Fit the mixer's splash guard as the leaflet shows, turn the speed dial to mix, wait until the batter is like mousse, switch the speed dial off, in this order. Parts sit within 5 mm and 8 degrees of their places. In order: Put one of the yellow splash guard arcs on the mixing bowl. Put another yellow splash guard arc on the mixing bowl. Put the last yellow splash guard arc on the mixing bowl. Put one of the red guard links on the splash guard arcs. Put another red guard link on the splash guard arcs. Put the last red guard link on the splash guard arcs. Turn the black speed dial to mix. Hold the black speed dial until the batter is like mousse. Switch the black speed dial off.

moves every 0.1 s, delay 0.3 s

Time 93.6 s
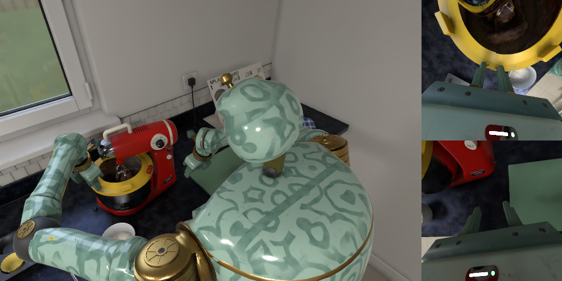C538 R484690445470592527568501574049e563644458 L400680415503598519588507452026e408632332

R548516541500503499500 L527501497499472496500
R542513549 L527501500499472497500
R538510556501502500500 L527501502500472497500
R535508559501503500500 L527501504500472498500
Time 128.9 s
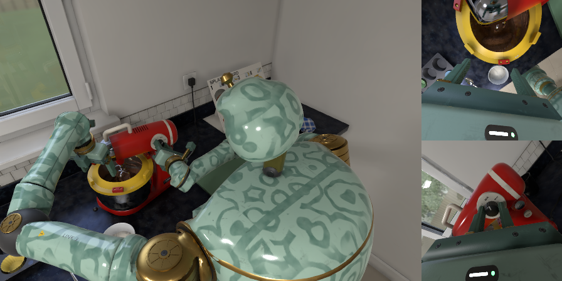C538 R452661452452505587570562535030e537650445 L408659413504598520598500481091e407622330

hold
hold
hold
hold
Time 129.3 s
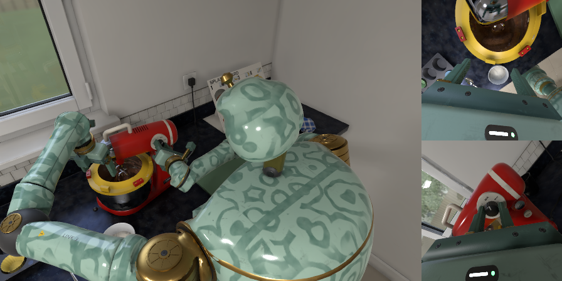C538 R452661452452505587570562535030e537650445 L408659413504598520598499481091e407622330

hold
hold
hold
hold
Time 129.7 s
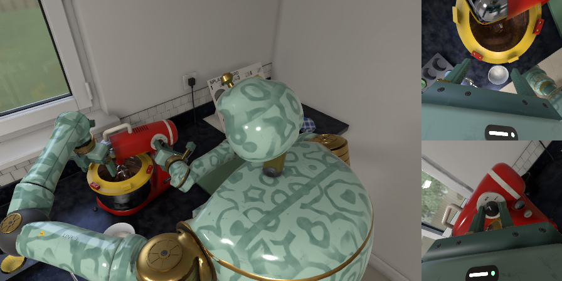C538 R452661452452505587570562535030e537650445 L408659413504598520598500481091e407622330

hold
hold
hold
hold
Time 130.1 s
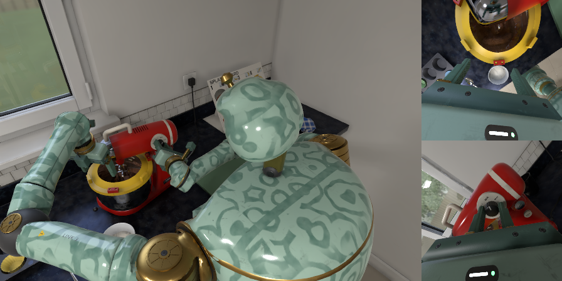C538 R452661452452505587570562535030e537650445 L408659413504598520598500481091e407622330

hold
hold
hold
hold
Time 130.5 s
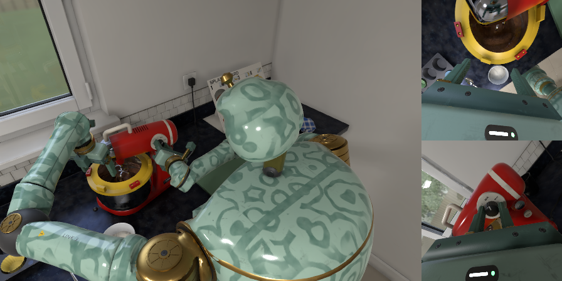C538 R452661452452505587570562535030e537650445 L408659413504598520598500481091e407622330

hold
hold
hold
hold
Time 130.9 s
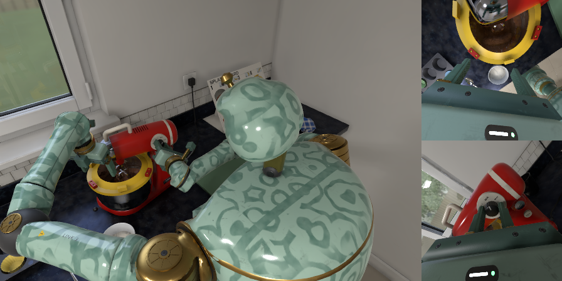C538 R452661452452505587570562535030e537650445 L408659413504598520598499481091e407622330

hold
hold
hold
hold
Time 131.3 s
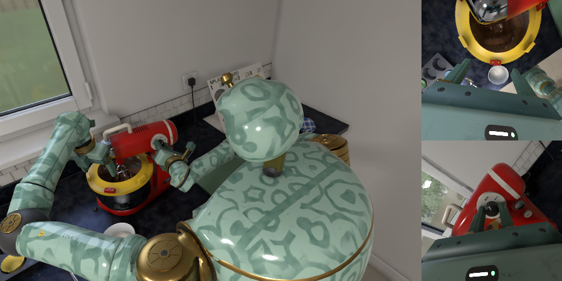C538 R452661452452505587570562535030e537650445 L408659413504598520598500481091e407622330

hold
hold
hold
hold
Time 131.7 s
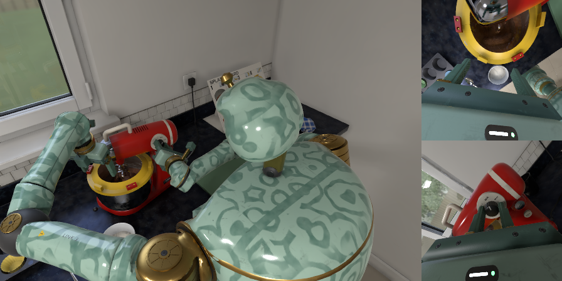C538 R452661452452505587570562535030e537650445 L408659413504598520598500481091e407622330

hold
hold
hold
hold
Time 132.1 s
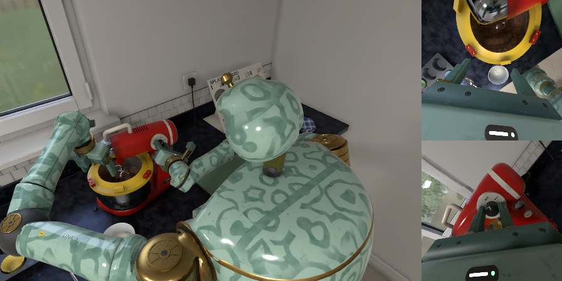C538 R452661452452505587570562535030e537650445 L408659413504598520598500481091e407622330

hold
hold
hold
hold
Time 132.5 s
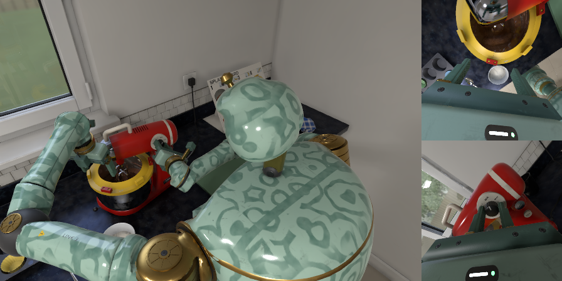C538 R452661452452505587570562535030e537650445 L408659413504598520598499481091e407622330

hold
hold
hold
hold
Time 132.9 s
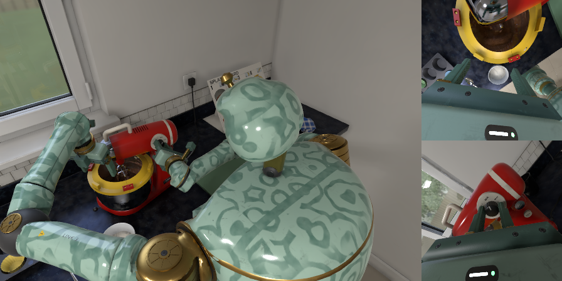C538 R452661452452505587570562535030e537650445 L408659413504598520598500481091e407622330

hold
hold
hold
hold
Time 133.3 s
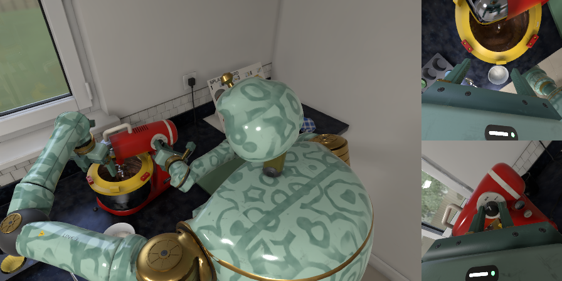C538 R452661452452505587570562535030e537650445 L408659413504598520598499481091e407622330

hold
hold
hold
hold
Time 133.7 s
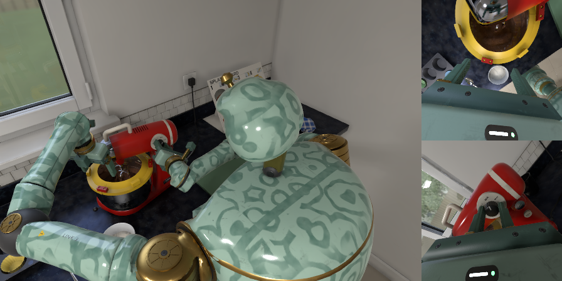C538 R452661452452505587570562535030e537650445 L408659413504598520598500481091e407622330

hold
hold
hold
hold
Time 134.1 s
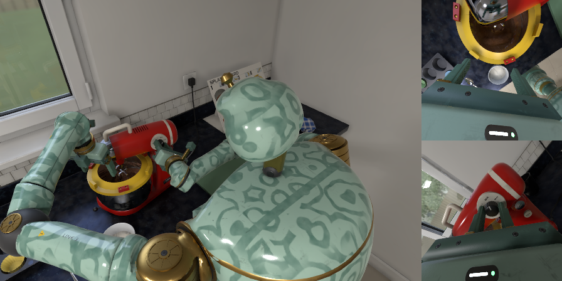C538 R452661452452505587570562535030e537650445 L408659413504598520598500481091e407622330

hold
hold
hold
hold
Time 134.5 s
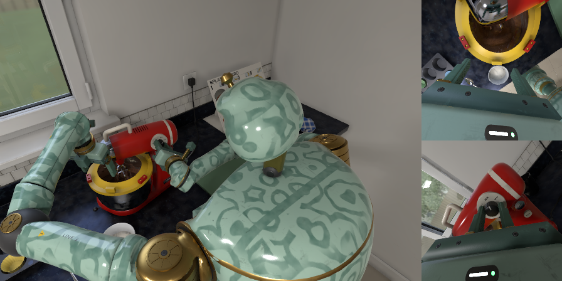C538 R452661452452505587570562535030e537650445 L408659413504598520598500481091e407622330

hold
hold
hold
hold
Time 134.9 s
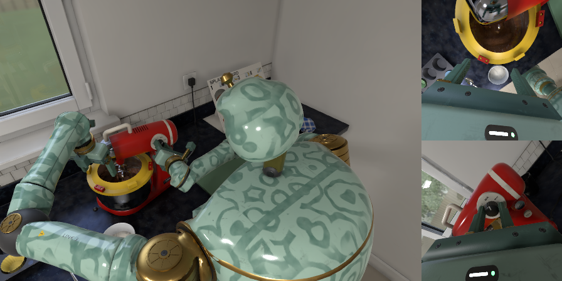C538 R452661452452505587570562535030e537650445 L408659413504598520598499481091e407622330

hold
hold
hold
hold
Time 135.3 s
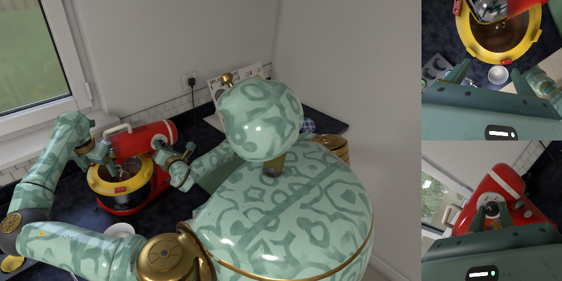C538 R452661452452505587570562535030e537650445 L408659413504598520598499481091e407622330

hold
hold
hold
hold
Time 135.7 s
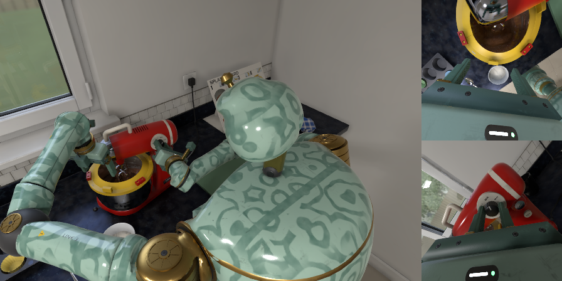C538 R452661452452505587570562535030e537650445 L408659413504598520598499481091e407622330

hold
hold
hold
hold
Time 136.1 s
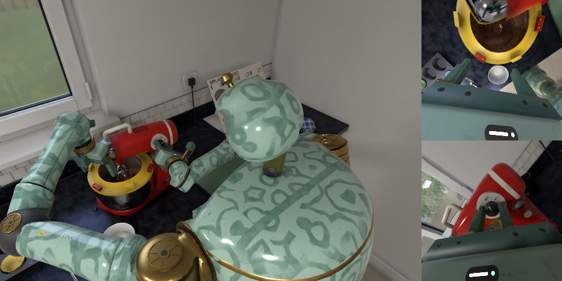C538 R452661452452505587570562535030e537650445 L408659413504598520598500481091e407622330

hold
hold
hold
hold
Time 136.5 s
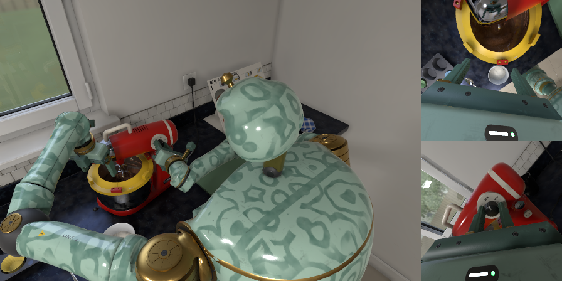C538 R452661452452505587570562535030e537650445 L408659413504598520598499481091e407622330

hold
hold
hold
hold
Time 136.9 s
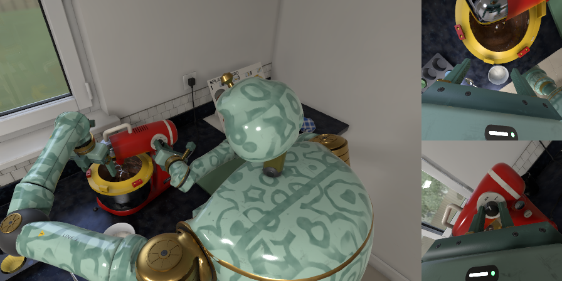C538 R452661452452505587570562535030e537650445 L408659413504598520598500481091e407622330

hold
hold
hold
hold
